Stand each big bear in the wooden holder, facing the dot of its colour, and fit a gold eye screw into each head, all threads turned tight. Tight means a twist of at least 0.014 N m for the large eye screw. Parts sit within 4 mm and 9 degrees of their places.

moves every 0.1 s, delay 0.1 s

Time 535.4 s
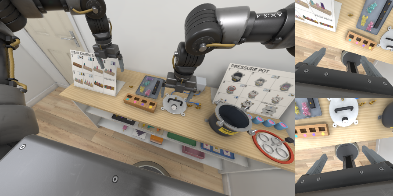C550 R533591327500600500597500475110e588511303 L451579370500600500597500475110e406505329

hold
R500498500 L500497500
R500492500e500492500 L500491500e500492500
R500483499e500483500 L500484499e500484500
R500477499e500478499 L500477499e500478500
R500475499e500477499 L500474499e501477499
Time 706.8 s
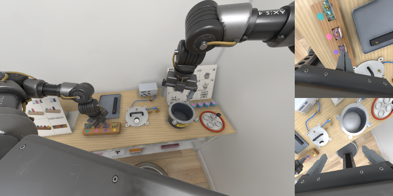C550 R533589327500600500597500475110e588510303 L427654325500600505548496588001e371562318

L500501500500532502500
L500501500500511501500
hold
hold
L500500500500500500500
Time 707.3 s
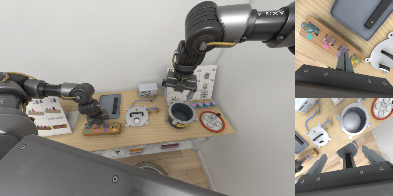C550 R533590327500600500597500475110e588510303 L427654324499600505589498545001e371563318

hold
hold
hold
L500500500500500500516
hold
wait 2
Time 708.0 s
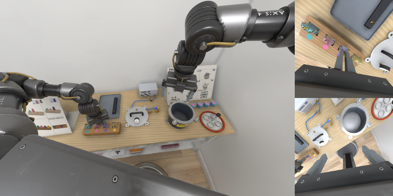C550 R533590327500600500597500475110e588510303 L427654324500600505590498544015e371563318

L500500500500498500500
L500500500500480499500
L500500500500457498500
L500500500500445498500
L501500500500442497500
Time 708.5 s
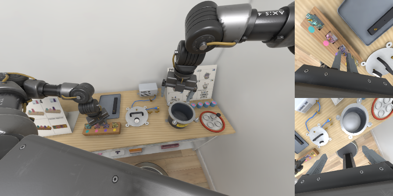C550 R533590327500600500597500475110e588510303 L427654325499600505571497570017e371564318

L501500500501442497500e501498501
L500500500501442497500e501497501
L501500500500443497500
L500500500500442497500
L500499500500442497500
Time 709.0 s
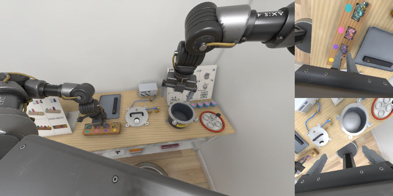C550 R533590327500600500597500475110e588510303 L427655325500600505471496596017e371564318

L500500500500442497500
L500500500500442497500e500497501
L500500500500443497500
L501500500501462498500
L500500500500485500500
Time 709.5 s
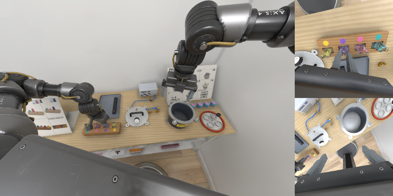C550 R533589327500600500597500475110e588510302 L427654324501600505402500519017e371563318

L500500500500497500500
hold
L500500499500500500483
hold
hold
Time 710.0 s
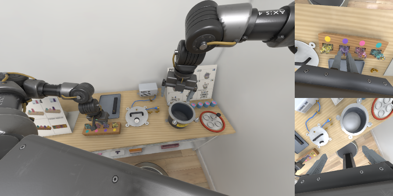C550 R533589327500600500597500475110e588510302 L427654324500600505400500505015e371563318

hold
L500500500500502500500
L500499500500520501500
L500499500500543502500
L500500500500555503500
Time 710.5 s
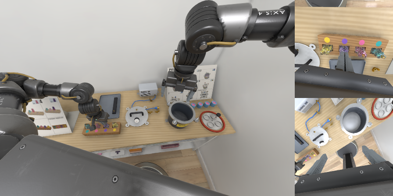C550 R533589327500600500597500475110e588510302 L427654324500600505402500517001e371563318

L499500500500557503500
L500500501500558503500e501498501
L500500501500558503500e501497502
L500500500500558503500e501498501
L500499499500558503500
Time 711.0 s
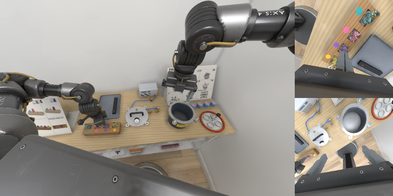C550 R533589327500600500597500475110e588510302 L427654325500600505467495594001e371563318

L500500500500558503500
L500501500500558503500
L500500500500559503500
L500500500500556503500e501498501
L500500500500538502500
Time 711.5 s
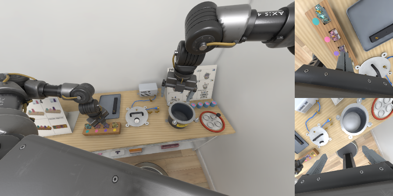C550 R533590327500600500597500475110e588510303 L427655325499600505569497572001e371564318

L500500500499516501500
hold
hold
L500500500500499500516
hold
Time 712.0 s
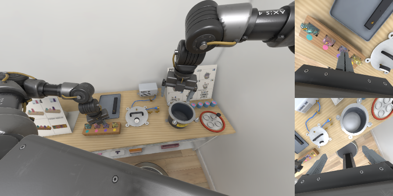C550 R533589327500600500597500475110e588510302 L427654325499600505589499545001e371563318

hold
hold
L500500500501499500500
L500499499501480499500
L501499499500457498500
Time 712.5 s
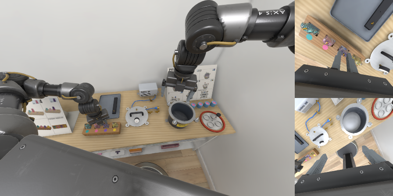C550 R533589327500600500597500475110e588510302 L427655325499600505587498549017e371563318

L501499499500445497500
L501500499500441497500
L500500499500441497500e500498500
L500499500500441497500e500497501
L500499500500442497500e500498500
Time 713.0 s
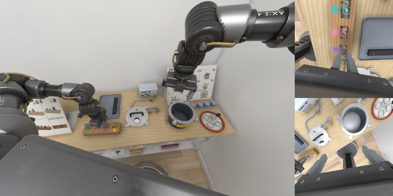C550 R533590327500600500597500475110e588510302 L427655325499600505502495600017e371564318

L500500499500441497500e499500499
L500499500501441497500e499499499
L500500499500441497500e499501499
L500500500500441497500e499500500
L500500500500440497500
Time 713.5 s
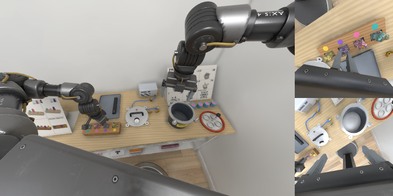C550 R533590327500600500597500475110e588510303 L427654324500600504411498546017e371563318

L500499500500441497500
L501499500500441497500
L501500500500441497500
L500500500500442497500e501499500
L500500499500441498500e501498502
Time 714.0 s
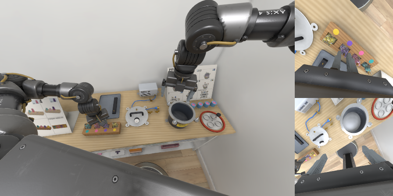C550 R533589327500600500597500475110e588510302 L427654324501600505419504441017e370564317

L500500500500441498500e501499502
L500500500500441497500
L500500500501442497500
L500500499500442497500
L501500500500442497500e501499502
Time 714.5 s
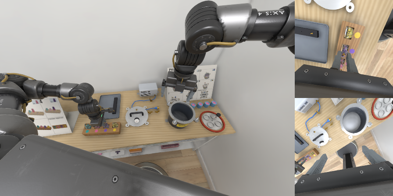C550 R533590327500600500597500475110e588510302 L427654324500600506516506402017e371564317

L500500500500441497500e502498502
L501500500500440497500e501499501
L500500499500441497500e501500500
L500500500500443497500e501500501
L500500500500460498500
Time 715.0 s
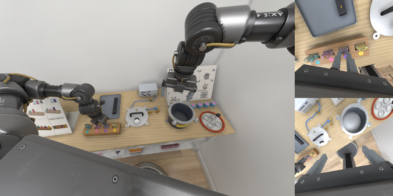C550 R533590327500600500597500475110e588510303 L427655324499600505595503470017e371564318

L501499500500484499500
L501499500
hold
L500500500500501500483
hold
hold
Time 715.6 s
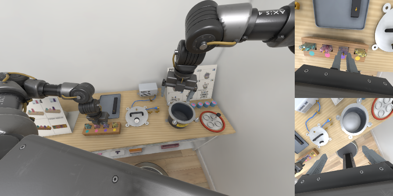C550 R533589327500600500597500475110e588510302 L427654324499600505600501494017e371563318

hold
hold
hold
L500500499500501500500
L500500499500520501500
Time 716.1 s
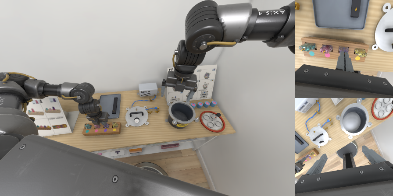C550 R533589327500600500597500475110e588510302 L427654324499600505600501494001e371563318

L500500500500543502500
L500500500500556503500
L500500500500559503500e500498500
L500500500500559503500e500497500
L500500500500559503500e500499500
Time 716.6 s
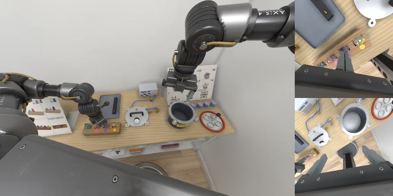C550 R533589327500600500597500475110e588510302 L427654324500600506560505420001e371564318

L500500499500559503500
L500499499500560503500
L500500500500559503500
L500500500500559503500e501498501
L500500500500559503500e501497501
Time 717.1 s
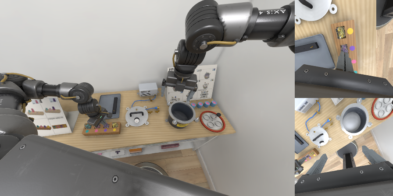C550 R533589327500600500597500475110e588510302 L427654324501600505456505411001e370563317

L500500500500559503500
L500500500500559503500
L500500499500559503500
L500500500500559503500
L501500500500559503500e502498502
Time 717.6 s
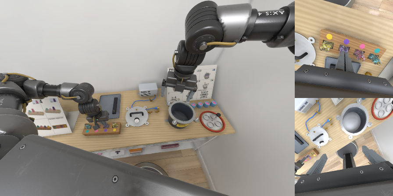C550 R533590327500600500597500475110e588510302 L427654324500600505400500499001e371564318

L501500500500559503500e502497503
L500500500500559503500e501499501
L499500499500559503500
L500500500500559503500
L500501500500559503500
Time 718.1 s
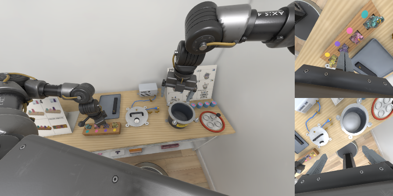C550 R533590327500600500597500475110e588510303 L427655324500600505455496589001e371564318

L500500500499559503500e501498501
L500500500499559503500e501497502
L501501500500559503500e500499501
L500500499500559503500e500501500
L500501500500557503500
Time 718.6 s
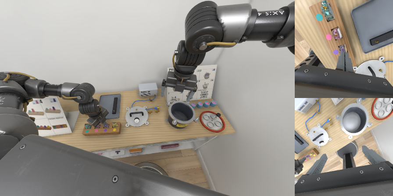C550 R533590327500600500597500475110e588510302 L427655325499600505560496580001e371563318

L500501499500539502500
L500501499499516501500
hold
L500501500500500500500
hold
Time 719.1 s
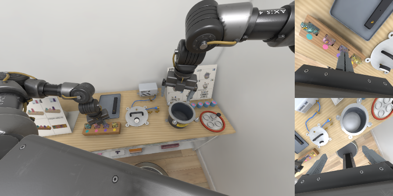C550 R533589327500600500597500475110e588510302 L427654325499600505589499545001e371563319

hold
L500501499500499500516
hold
hold
hold
L500499500500498500500
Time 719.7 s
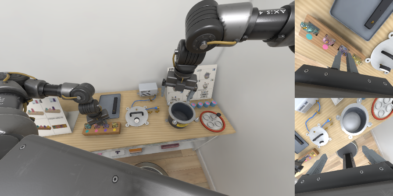C550 R533589327500600500597500475110e588510302 L427654324499600505589499545017e371563318

L500499500500480499500
L501499500500457497500
L500499500500444497500e500498500
L500500500500442497500e501497501
L500500500500441497500e500498500
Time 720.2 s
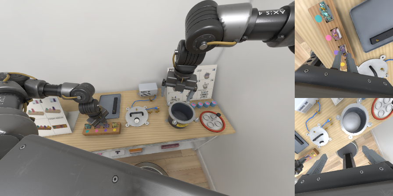C550 R533590327500600500597500475110e588510302 L427655325499600505545496589017e371564318

L500500500500441497500e499500500
L500499500500441497500e499500499
L500499500500441497500e499500499
L500499500501441497500e499499499
L500500499501441497500e499500499
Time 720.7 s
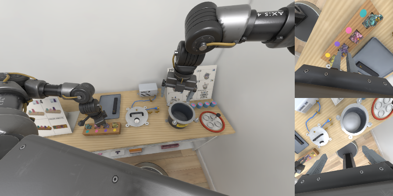C550 R533590327500600500597500475110e588510303 L427655325500600504440497580017e371564318

L500500500500441497500e499500500
L500500500500441497500e500501500
L500499500500441497500e500500499
L500499500500441497500e500499499
L500501500500441497500e500501500
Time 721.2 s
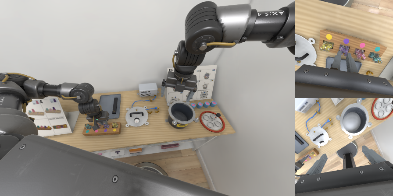C550 R533590327500600500597500475110e588510302 L427655324501600505402501482017e371564318

L500500500500441497500e500501500
L500500500500441497500
L500500500500441497500
L500500500500440497500
L500500500500440497500e501499501
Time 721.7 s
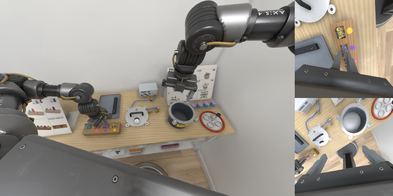C550 R533589327500600500597500475110e588510302 L427655324500600506472506404017e370564317

L500500500500441497500e501498501
L500499500500442497500e501499501
L500500500500442497500e501500501
L500500500500441497500e501500501
L500499500500441497500
